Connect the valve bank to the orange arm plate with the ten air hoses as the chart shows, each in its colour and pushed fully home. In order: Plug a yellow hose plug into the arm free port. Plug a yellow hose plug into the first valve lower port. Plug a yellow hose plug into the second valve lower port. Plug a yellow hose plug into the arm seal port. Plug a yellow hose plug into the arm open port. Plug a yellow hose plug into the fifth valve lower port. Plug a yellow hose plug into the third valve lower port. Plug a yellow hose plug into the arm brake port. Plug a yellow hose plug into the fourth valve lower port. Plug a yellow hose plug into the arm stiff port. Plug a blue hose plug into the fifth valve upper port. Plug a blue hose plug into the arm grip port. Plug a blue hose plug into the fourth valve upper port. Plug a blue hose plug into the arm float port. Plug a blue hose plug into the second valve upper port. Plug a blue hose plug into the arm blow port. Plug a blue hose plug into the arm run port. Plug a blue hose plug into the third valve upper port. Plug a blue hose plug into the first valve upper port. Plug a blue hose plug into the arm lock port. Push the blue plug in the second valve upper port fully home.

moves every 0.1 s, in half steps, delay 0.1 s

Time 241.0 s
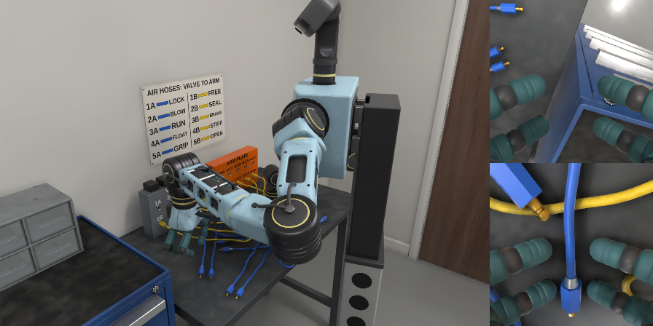C522 R520682542499600500494500600020t519482609i519518609m481518609r481483609e594618563 L461629429499600500467500406034t519525610i519475609m481475609r481525610e519580379

Rt500505500i500495500m500495500r500505500
Rt500505500i500495500m500495500r500505500
Rt500505500i500495500m500495500r500505500
Rt500505500i500495500m500501500r500499500
Rt500505500i500495500
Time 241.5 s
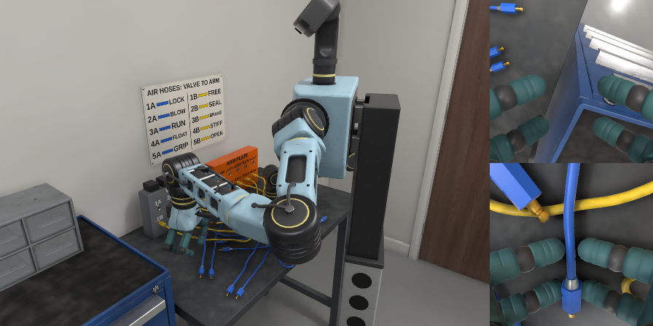C522 R520682542499600500495500600005t519489609i519511609m481514609r481487609e593618563 L461629429499600500467500406034t519525610i519475609m481475609r481525610e519580379

Rt500505500i500495500
Rt500503500i500497500
Rt500504497i500493495m500492496r500508496
Rt500508492i500486489m500485490r500514490
R502502504t500512489i500482483m500482485r500518485
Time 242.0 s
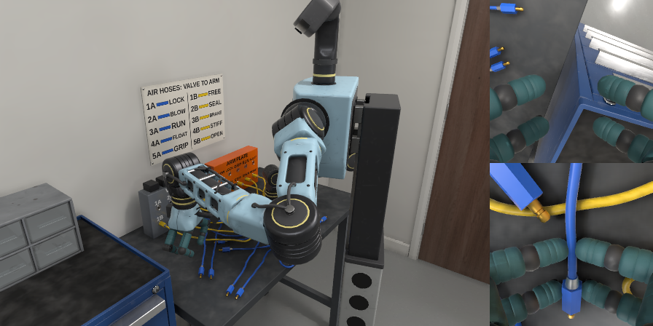C522 R520682542499600500494500600003t519491609i519510609m481513608r481487608e594618563 L461629429499600500467500406034t519525610i519475609m481475609r481525610e519580379

R502496504i500483485m500483486r500517486
R504486502r500516487
R504472500
R504458500
R502444500
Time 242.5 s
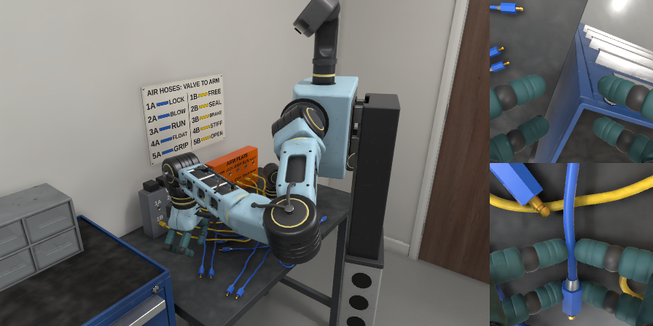C522 R521677542499600500495500600002t519491608i519509608m481513608r481488607e594618563 L461629429499600500467500406034t519525610i519475609m481475609r481525610e519580379

R500436500e498500506
R500440500
R500452502
R500472502t500511491
hold
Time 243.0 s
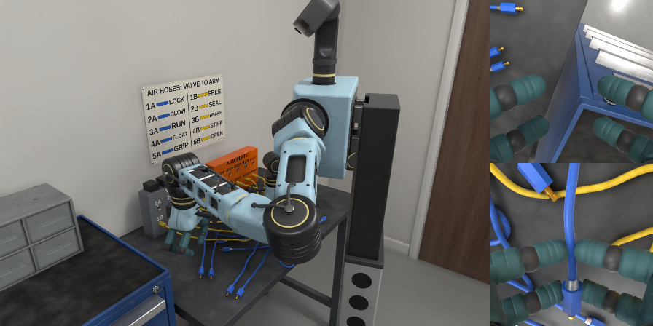C522 R520668542499600500495500600002t519491608i519509608m481513608r481488607e594618564 L461629429499600500467500406034t519525610i519475609m481475609r481525610e519580379

hold
R502498500
hold
hold
hold
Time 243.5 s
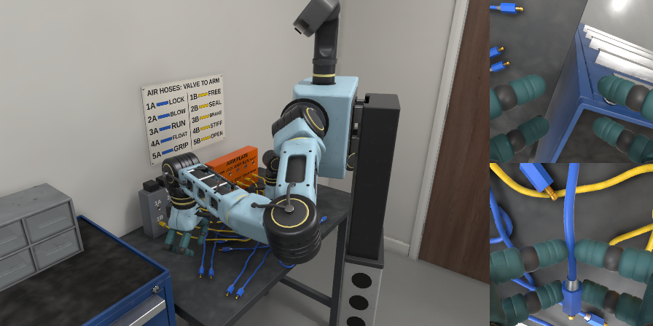C522 R520667542499600500495500600002t519491608i519509608m481513608r481488607e594618564 L461629429499600500467500406034t519525610i519475609m481475609r481525610e519580379

R502492504500490502500
R500484506500478502500
R498468510500458500500
R496454514500440500500
R488442518500426500500
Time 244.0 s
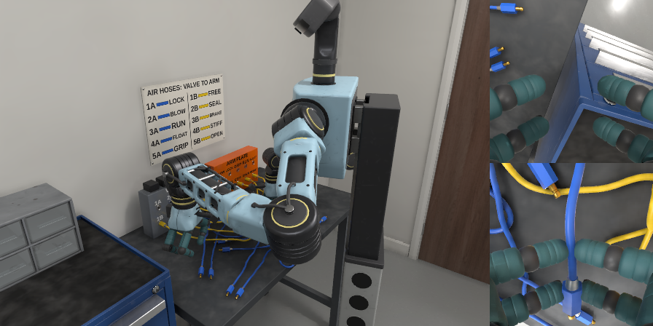C522 R520663543499600500476500597002t519491608i519509608m481513608r481488607e592618568 L461629429499600500467500406034t519525610i519475609m481475609r481525610e519580379

R480438518500418500500
R470438518500416500500
R464442520498414500500
R464448522498414498500
R466454524500412498500e433486563
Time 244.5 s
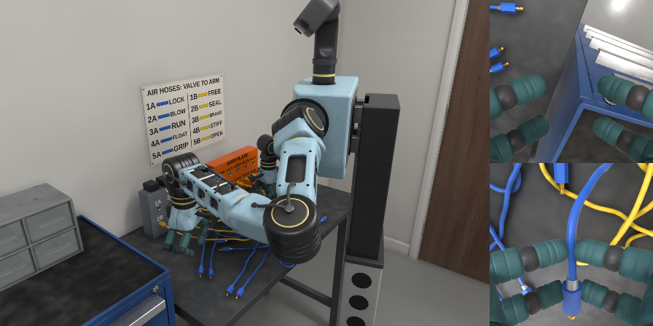C522 R514651546499600499427500568002t519491608i519509608m481513608r481488607e581618579 L461629429499600500467500406034t519525610i519475609m481475609r481525610e519580379

R472458524500412500500e431470583
R474460524500412500500e427452601
R474462526498412500500e425436609
R470464526498414500500e423424603
R458470523498414498500e419424585
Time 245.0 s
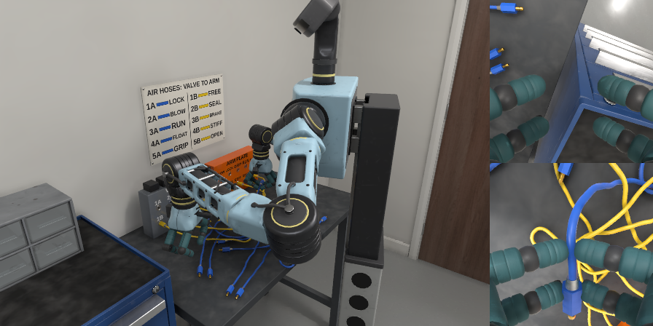C522 R508644551500600499401500514002t519491608i519509608m481513608r481488607e566609597 L461629429499600500467500406034t519525610i519475609m481475609r481525610e519580379

R440476519498414498500e419440553
R420482513498414498500
R404488509498414500500
R396492509500414502500
R392496511500416502500
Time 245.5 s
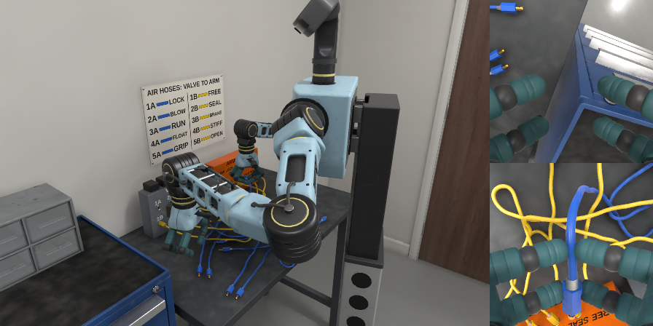C522 R492640553502600499410501456002t519491608i519509608m481513608r481488607e549601603 L461629429499600500467500406034t519525610i519475609m481475609r481525610e519579379

R388504518500424504500
R386514524502436504500
R396532529502452504500
R410550531502466506500
R434564529
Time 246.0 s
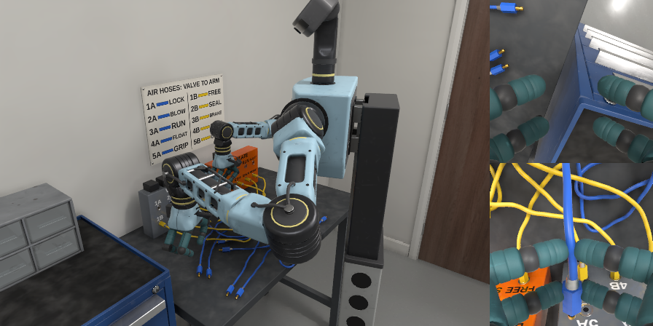C522 R471645558501600500437501422002t519491608i519509608m481513608r481488607e535597598 L461629429499600500467500406034t519525610i519475609m481475609r481525610e519580379

R456568525
R474556516
R486540510
R496522504
R500512504
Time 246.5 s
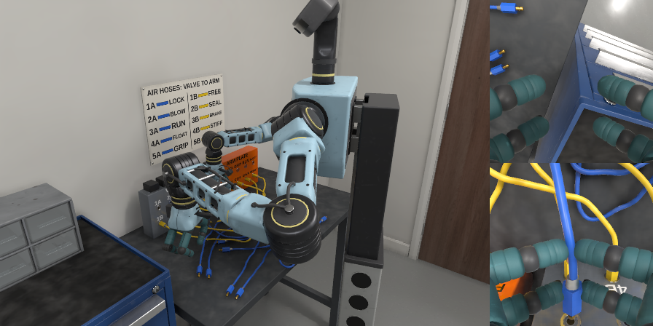C522 R464655561500600501440500420002t519491608i519509608m481513608r481488607e533599596 L461629429499600500467500406034t519525610i519475609m481475609r481525610e519580379

R502504502
hold
hold
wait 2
R496500506500500498500
R490500510498502498500
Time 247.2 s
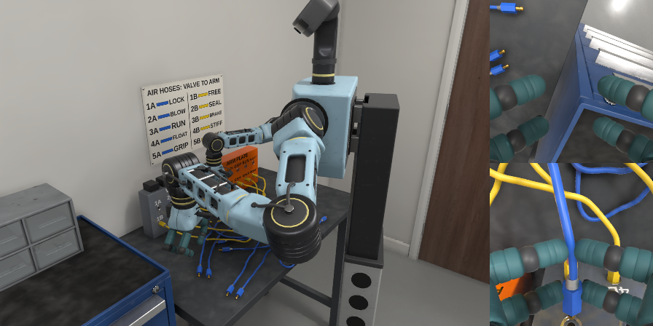C522 R464655561499600501440500420002t519491608i519509608m481513608r481488607e533599596 L461629429499600500467500406034t519525610i519475609m481475609r481525610e519580379

R486500512
R486500514
R486500516
R484498518
R482498518
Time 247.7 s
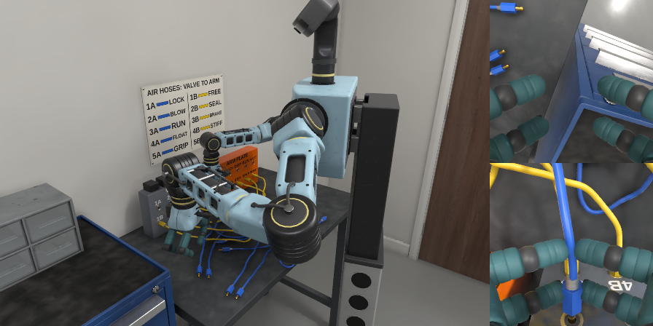C522 R461656564500600500439500421002t519491608i519509608m481513608r481488607e531598595 L461629429499600500467500406034t519525610i519475609m481475609r481525610e519580379

R480498518
R480498520
R480500520
hold
hold
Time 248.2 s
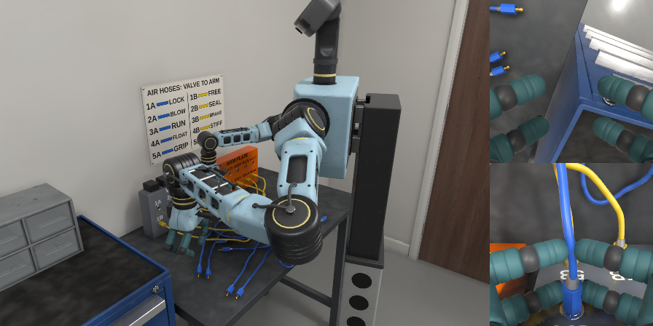C522 R458655566500600500439500421002t519491608i519509608m481513608r481488607e529597594 L462629428499600500467500406034t519525610i519475609m481475609r481525610e519579379

R496498508
R502500504
hold
hold
hold
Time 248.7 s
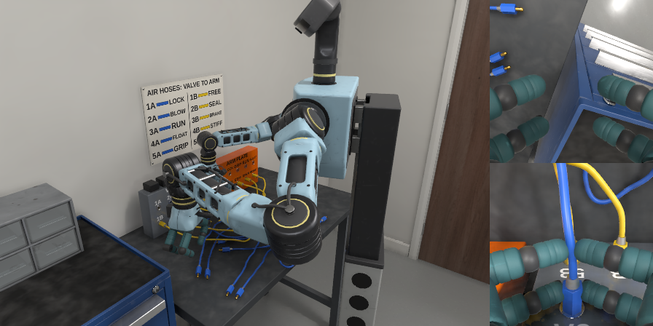C522 R458656566500600500439500421002t519491608i519509608m481513608r481488607e530597594 L461629429499600500467500406034t519525610i519475609m481475609r481525610e518579379

hold
R500500504500500498500m500484487r500515488
Rt500505495i500490492m500490492r500509493
Rt500493499i500504498m500502498r500497499
R500498504t500485501i500514501m500511501r500488502
R504488500t500484502i500517502m500512502r500486502
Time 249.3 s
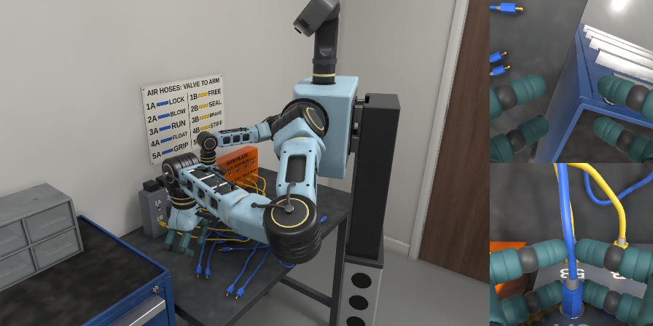C522 R458656566500600501439501421006t519488607i519510607m481514608r481487607e530597594 L461629429499600500467500406034t519525610i519475609m481475609r481525610e519579379

R510474494m500512502
R522450484500502500500t500496501i500506501m500505501r500495501
R536432476500508500500
R547434463500522498500
R559448451498538498500
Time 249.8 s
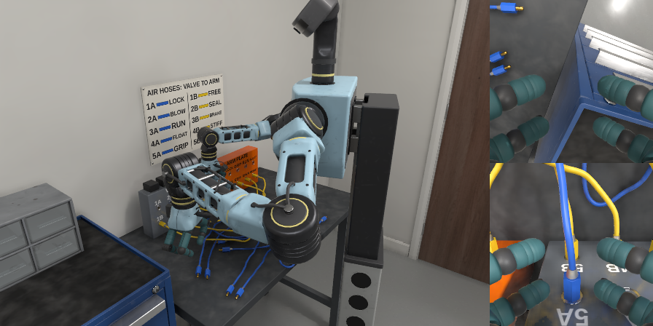C522 R461648563500600500437500422034t519475610i519525609m481525610r481475609e531596596 L461629429499600500467500406034t519525610i519475609m481475609r481525610e519580379

R565470443498558498500
R569484439498574498500
R569496439500582498500
R569500439500586498500e522528488
R567502439500588498500e518518494
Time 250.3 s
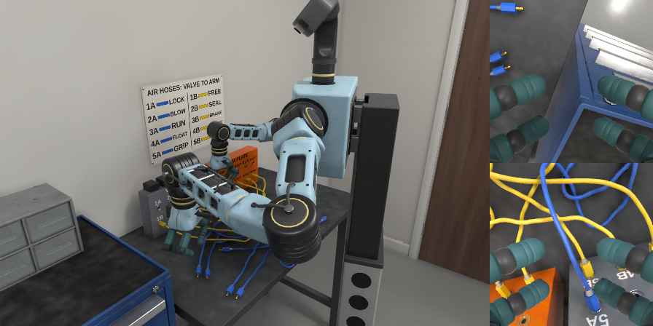C522 R474643552501600500411500455034t519475610i519525609m481525610r481475609e536602595 L461629429499600500467500406034t519525610i519475609m481475609r481525610e519580379

R569504441498588498500e514508502
R569504441498588500500e512504502
R569508441498588500500e512510498
R569522439498588500500e520524486
R569538439498586500500e532538472
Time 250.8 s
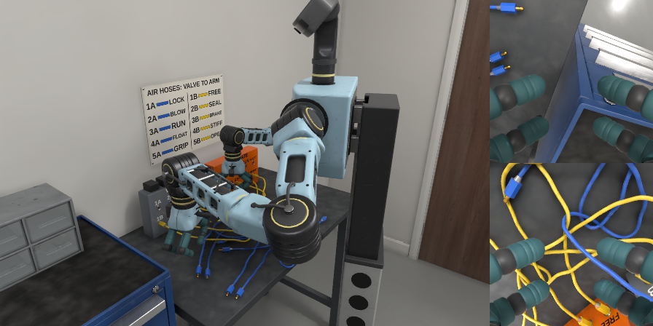C522 R487644540500600499401500514034t519475610i519525609m481525610r481475609e539604594 L461629429499600500467500406034t519525610i519475609m481475609r481525610e519580379

R567552439498584500500
R561560443498578500500
R551556455498564500500
R538544467500548500500
R524528482500530500500
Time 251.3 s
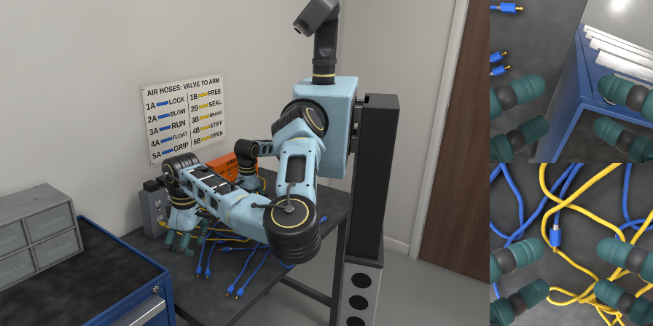C522 R498654529500600498422501563034t519475610i519525609m481525610r481475609e548613587 L461629429499600500467500406034t519525610i519475609m481475609r481525610e519580379

hold
hold
hold
hold
R516520516500496500500t500504500i500495500m500495500r500505500
